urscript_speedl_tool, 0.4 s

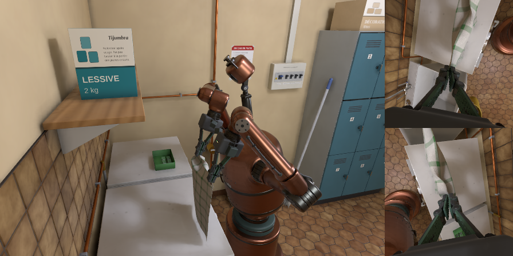R 31 543 977, -35 92 -16, -90 -38 -22, 2. L 78 543 778, -37 93 -4, 90 37 21, 3. Camera 890, 0 39 92, 100 0 0

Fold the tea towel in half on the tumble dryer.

speedl(in_tool([-0.182, -0.007, -0.040, -0.07, 0.02, -0.01]), a=5) # right
rq_move(255) # right
speedl(in_tool([0.186, 0.007, -0.016, 0.06, -0.01, 0.01]), a=5) # left
rq_move(245) # left
